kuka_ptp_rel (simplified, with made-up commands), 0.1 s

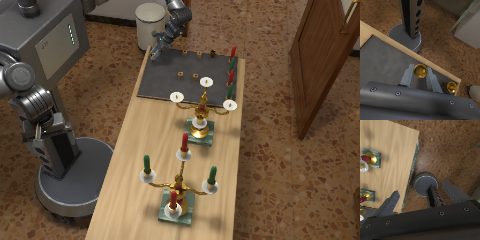R joints 153 53 -125 134 -80 37 -152, 360 -359 1240, 0 0 -100, -72 -70 0, 110. L joints 88 69 -123 99 -73 25 -31, 281 469 910, -47 -32 -82, -56 83 0, 31. Torso joints 826. Base. Camera 951 -783 2200, -23 57 -79, 91 41 4

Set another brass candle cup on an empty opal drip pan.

R: PTP_REL {A1 0.05, A2 0.03, A3 0.02, A4 0.07, A5 -0.01, A6 0.02, A7 0.04}
L: PTP_REL {A1 0.07, A2 0.07, A3 0.06, A4 0.20, A5 -0.06, A6 -0.04, A7 0.13}
L: GRIP(18.7)
